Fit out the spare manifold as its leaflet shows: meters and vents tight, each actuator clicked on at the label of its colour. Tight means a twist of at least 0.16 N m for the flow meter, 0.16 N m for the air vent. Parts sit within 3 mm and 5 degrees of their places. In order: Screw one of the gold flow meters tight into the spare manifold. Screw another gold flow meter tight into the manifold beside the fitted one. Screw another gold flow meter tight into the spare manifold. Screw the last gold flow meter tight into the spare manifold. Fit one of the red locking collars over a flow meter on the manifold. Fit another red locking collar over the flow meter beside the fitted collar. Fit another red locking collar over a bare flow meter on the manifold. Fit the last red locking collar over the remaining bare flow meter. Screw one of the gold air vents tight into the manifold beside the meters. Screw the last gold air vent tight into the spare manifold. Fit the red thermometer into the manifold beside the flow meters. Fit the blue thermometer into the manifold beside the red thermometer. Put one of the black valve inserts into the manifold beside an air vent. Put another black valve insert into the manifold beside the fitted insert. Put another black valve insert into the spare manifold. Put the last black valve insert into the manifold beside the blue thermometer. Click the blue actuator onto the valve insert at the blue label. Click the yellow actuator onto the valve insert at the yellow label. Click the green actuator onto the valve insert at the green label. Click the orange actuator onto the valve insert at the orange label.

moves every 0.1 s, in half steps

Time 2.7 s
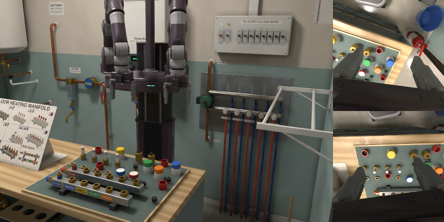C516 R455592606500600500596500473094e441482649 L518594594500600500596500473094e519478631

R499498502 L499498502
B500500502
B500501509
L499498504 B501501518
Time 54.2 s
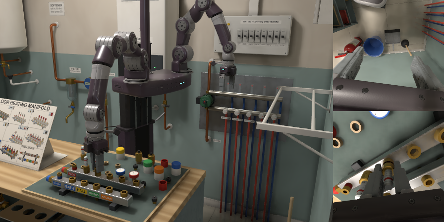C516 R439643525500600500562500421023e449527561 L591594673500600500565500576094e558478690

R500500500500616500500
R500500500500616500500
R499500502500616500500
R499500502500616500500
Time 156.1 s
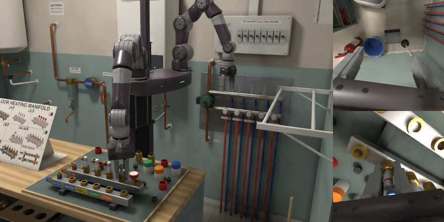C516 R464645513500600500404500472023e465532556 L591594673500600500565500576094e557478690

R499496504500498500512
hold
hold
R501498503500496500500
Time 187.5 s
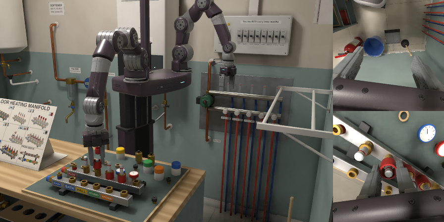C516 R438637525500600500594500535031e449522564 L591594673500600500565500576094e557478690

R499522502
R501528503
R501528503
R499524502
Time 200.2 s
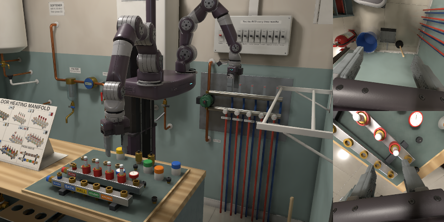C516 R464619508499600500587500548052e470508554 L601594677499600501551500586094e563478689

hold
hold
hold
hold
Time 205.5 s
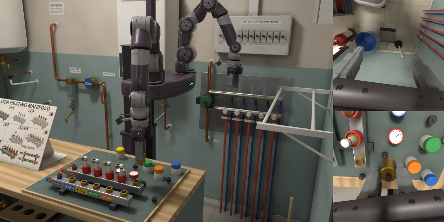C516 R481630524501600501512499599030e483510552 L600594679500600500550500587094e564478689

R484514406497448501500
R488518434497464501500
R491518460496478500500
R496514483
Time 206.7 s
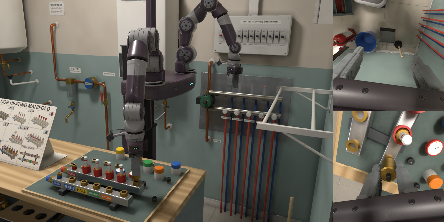C516 R478637507500600500482500598030e481521545 L600594678500600500550500587094e564478689

R499508502
R499506502
hold
R501500503
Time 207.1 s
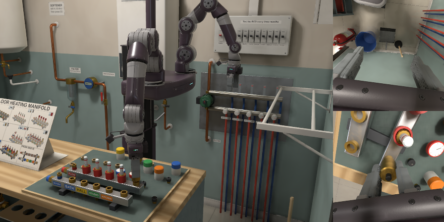C516 R478639507500600500482500598030e481523544 L600594679500600500550500587094e564478689

hold
hold
R501500503500528500500
R501500503499560502500
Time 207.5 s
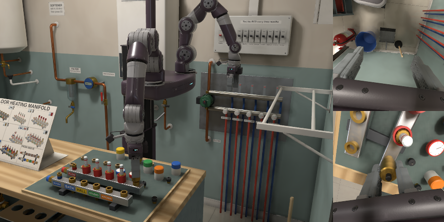C516 R478639507500600500489500599030e481522544 L600594679500600500550500587094e564478689

R501500503500588500500
R501500503500606500500
R500500500500614500500
R500500500500616500500
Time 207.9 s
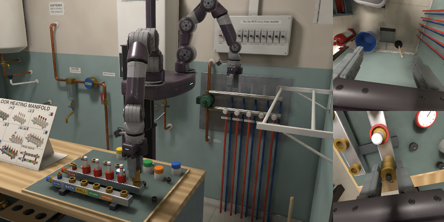C516 R478639507500600500556500583030e481522544 L600594679500600500550500587094e564478689

R500500500500618500500
R500500500500618500500
R500500500500618500500
R501500498500618500500
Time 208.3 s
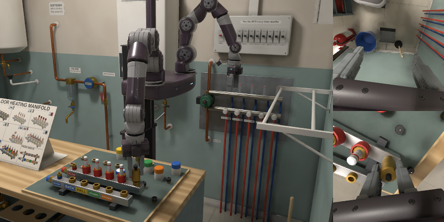C516 R478639507500600500599500513030e481522544 L600594679500600500550500587094e564478689

R501502498500618500500
R500502500500616500500
R500502500500616500500
R500502500500618500500
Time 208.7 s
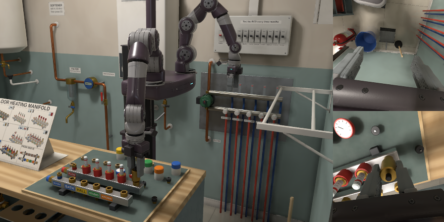C516 R478639507500600500576500435030e482523544 L600594679500600500550500587094e564478689

R498502499500618500500
R498500499500618500500
R498500499500618500500
R497500501500618500500
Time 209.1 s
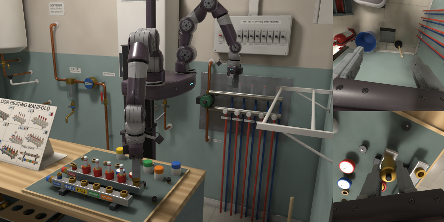C516 R478639507500600500502500400030e482523544 L600594679500600500550500587094e564478689

R497500501498616499500
R497500501498618499500
R497500501500618500500
R497500501500614500500
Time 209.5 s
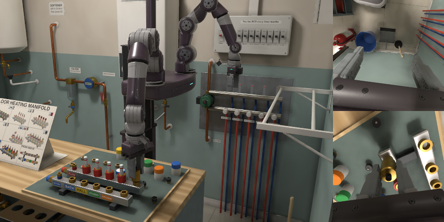C516 R478639507500600500427500432030e482523544 L600594678500600500550500587094e564478689

R497500501498592499500
R499500502498564499500
R499500502500534500500
hold
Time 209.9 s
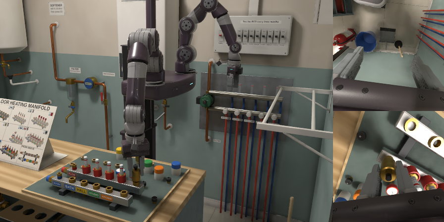C516 R478639507500600500403500475030e481523544 L600594678500600500550500587094e564478689

hold
hold
R499500502500500500515
R499500502500500500512
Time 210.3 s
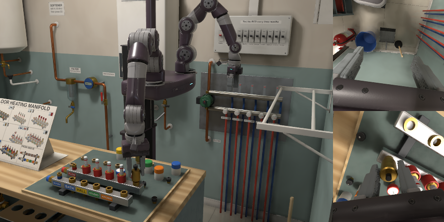C516 R478639507500600500403500476045e481523544 L600594679500600500550500587094e564478689

hold
hold
R499498502498484499500
R499498502498456499500
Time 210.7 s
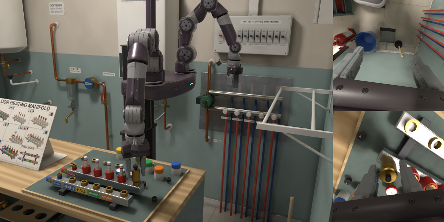C516 R478639506500600500405500468042e481523544 L600594678500600500550500587094e564478689

R499498504500426500500
R499498504500400500500
R501498503500386500500
R501496503500382500500
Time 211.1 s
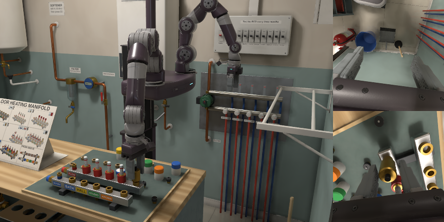C516 R478639507500600500450500413042e481523544 L600594678500600500550500587094e564478689

R499496502500382500500
R499498504500382500500
R499498504500380500500
R501498503500380500500
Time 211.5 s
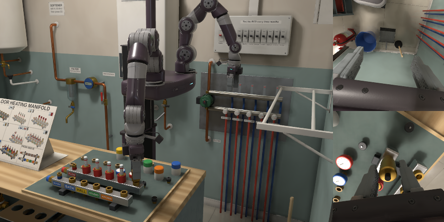C516 R478639507500600500534500406042e481523544 L600594678500600500550500587094e564478689

R499498502500380500500
R499498502500382500500
R499496502500382500500
R501496503500380500500
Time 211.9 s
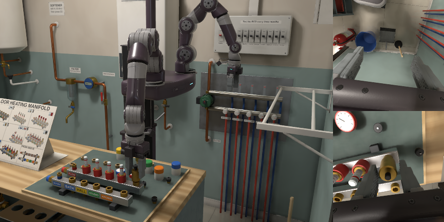C516 R478639507500600500593500464042e482523544 L600594678500600500550500587094e564478689

R500498504500380500500
R500498504500380500500
R499496504500382500500
R499496502500382500500
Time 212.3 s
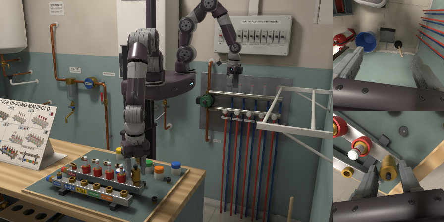C516 R478639507500600500588500547042e481523544 L600594678500600500550500587094e564478689

R499498502500382500500
R499498502500380500500
R499498502500380500500
R499498502500382500500
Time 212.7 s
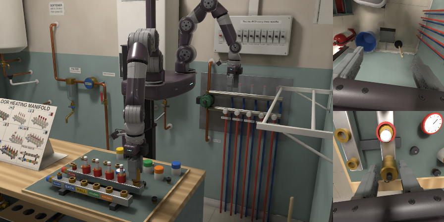C516 R478639507500600500521500598042e481523544 L600594678500600500550500587094e564478689

R501498503500382500500
R501498503500380500500
R499498504498380499500
R499498504498380499500
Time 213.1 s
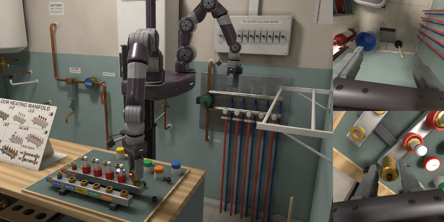C516 R478639507500600500440500580042e481523544 L600594678500600500550500587094e564478689

R499496504500396500500
R501496503499420502500
R501498503498452499460
R501498503498478499460
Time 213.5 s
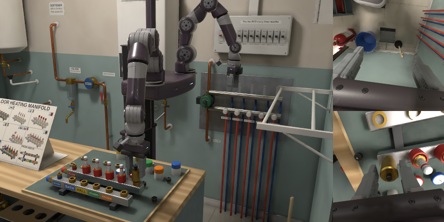C516 R478639507500600500409500541042e482523544 L600594678500600500550500587094e564478689

R499498502500496500460
hold
R499498502500500500500
R501496503500500500469
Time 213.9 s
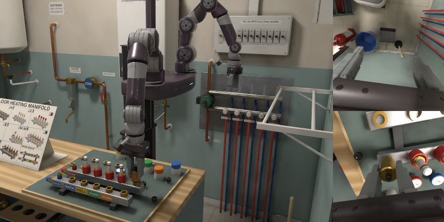C516 R478639507500600500408500540031e481523544 L600594678500600500550500587094e564478689

hold
hold
R501496503500516500500
R501496503500542500500
R499496502500574500500
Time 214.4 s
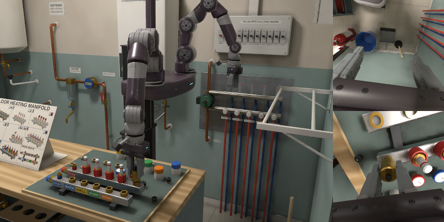C516 R478639507500600500415500552031e482523544 L600594678500600500550500587094e564478689

R499496502500600500500
R501496503500614500500
R502496501500618500500
R501496503500620500500
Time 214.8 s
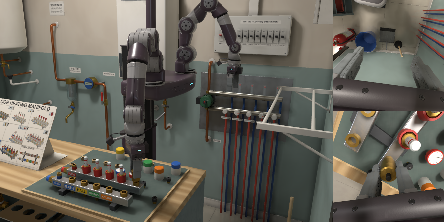C516 R478639507500600500475500597031e481523544 L600594678500600500550500587094e564478689

R499496502500620500500
R499498502500620500500
R500498500500620500500
R500498500500618500500
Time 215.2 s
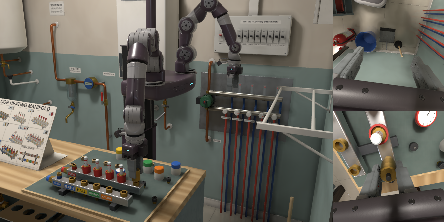C516 R478639507500600500558500582031e481523544 L600594679500600500550500587094e564478689

R500498500500618500500
R500498500500620500500
R500496500500620500500
R500496500500620500500
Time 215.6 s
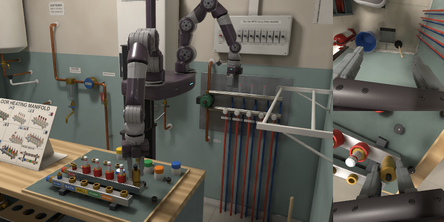C516 R478639507500600500600500509031e481523544 L600594679500600500550500587094e564478689

R500496500500618500500
R497496501500618500500
R497496501500620500500
R497496501500620500500
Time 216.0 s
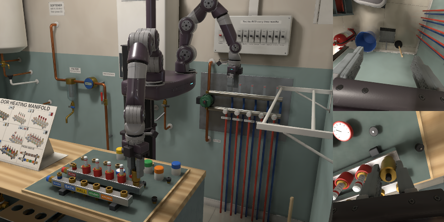C516 R478639507500600500572500431031e481523544 L600594678500600500550500587094e564478689

R497496501500618500500
R497496501500618500500
R497496501500620500500
R497496501500620500500
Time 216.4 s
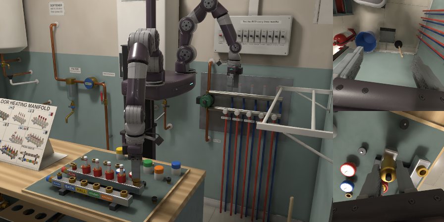C516 R478639507500600500494500400031e481523544 L600594678500600500550500587094e564478689

R497498501500618500500
R497498501500618500500
R497498501500620500500
R499498504500606500500
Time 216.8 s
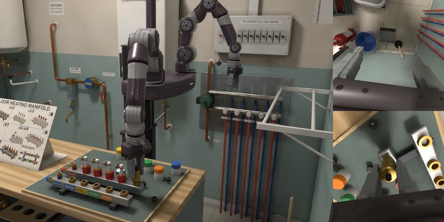C516 R478639507500600500421500439031e481523544 L600594679500600500550500587094e564478689

R499498504500580500500
R499498504500550500500
hold
hold
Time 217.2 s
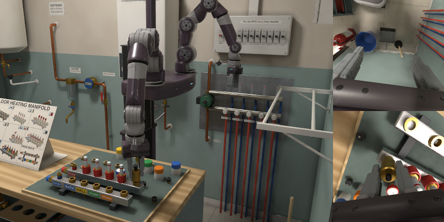C516 R478639507500600500403500475031e481523544 L600594678500600500550500587094e564478689

R499498504500500500500
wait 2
R499498504500500500515
R499498504500500500512
hold
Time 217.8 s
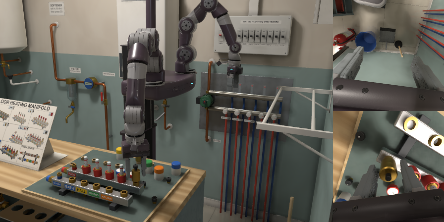C516 R478640507500600500403500475046e481523544 L600594678500600500550500587094e564478689

hold
R499496502500484500500
R499496502500456500500
R499498502498426499500
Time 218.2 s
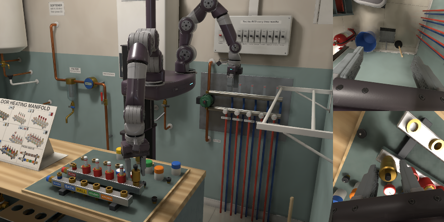C516 R478639507500600500407500462043e481523544 L600594678500600500550500587094e564478689

R499498502498402499500
R499498502500388500500
R499496502500382500500
R499498502500380500500
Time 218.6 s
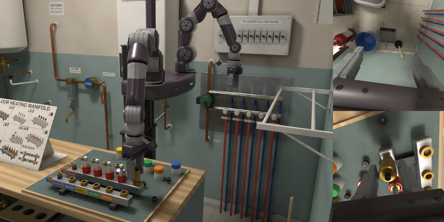C516 R478639507500600500460500408043e481523544 L600594678500600500550500587094e564478689

R500498504500380500500
R500498504500380500500
R501496503500382500500
R499496502500382500500
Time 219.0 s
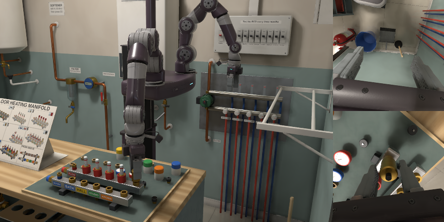C516 R478639507500600500543500410043e481523544 L600594678500600500550500587094e564478689

R499496502500380500500
R499498502500380500500
R501498503500380500500
R501498503500382500500
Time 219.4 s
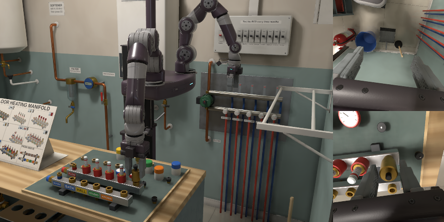C516 R478639507500600500597500474043e481523544 L600594678500600500550500587094e564478689

R501498503500382500500
R499498502500382500500
R499496502500380500500
R499496504500380500500
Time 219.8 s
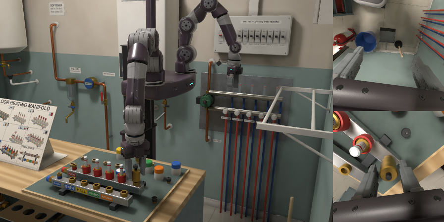C516 R478639507500600500583500556043e481523544 L600594678500600500550500587094e564478689

R499496502500380500500
R499498502500380500500
R499498502498382499500
R500498504498382499500
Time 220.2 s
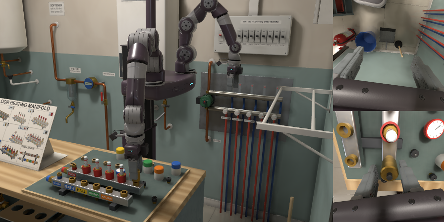C516 R478639507500600500511500599043e481523544 L600594678500600500550500587094e564478689

R500496504499382502500
R501496503499380502500
R499498502500380500500
R499498502500396500500
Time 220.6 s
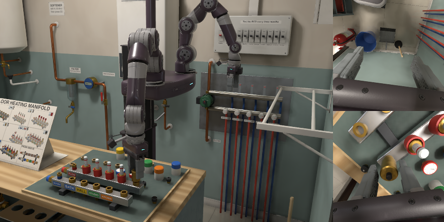C516 R478639507500600500432500573043e482523544 L600594678500600500550500587094e564478689

R499498502500420500500
R501498503498450499460
R501498503498478499460
R499498504500496500460
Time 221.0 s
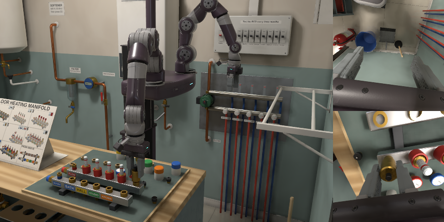C516 R478639507500600500408500540031e481523544 L600594678500600500550500587094e564478689

R501498503500500500490
R501498503500516500490
R501498503500544500490
R501498503500576500500
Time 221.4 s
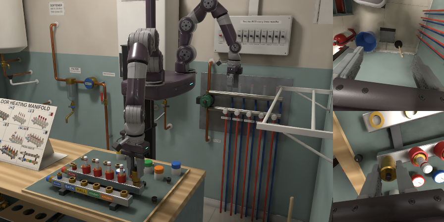C516 R478639507500600500415500552031e482523544 L600594678500600500550500587094e564478689

R499498502500600500500
R500498500500614500500
R500498500500618500500
R500498500500618500500
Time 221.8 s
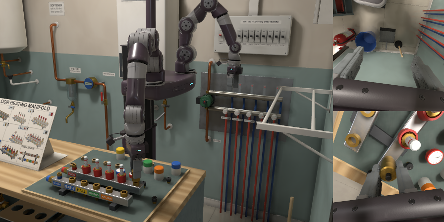C516 R478639507500600500475500597031e481523544 L600594679500600500550500587094e564478689

R500498500500620500500
R500498500500620500500
R500498500500620500500
R500498500500618500500
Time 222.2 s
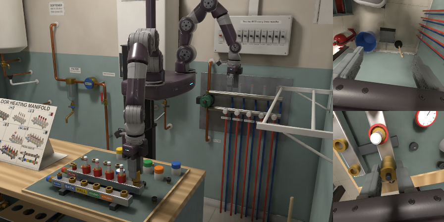C516 R478639507500600500558500582031e481523544 L600594679500600500550500587094e564478689

R500498500500618500500
R500498500500620500500
R500498500500620500500
R500498500500620500500
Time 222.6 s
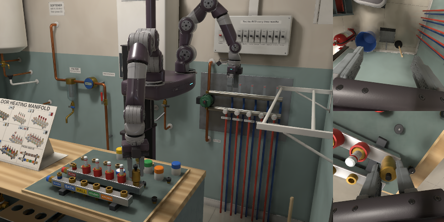C516 R478639507500600500600500510031e481523544 L600594679500600500550500587094e564478689

R500498500500620500500
R500498500500618500500
R500498500500618500500
R500498500500620500500
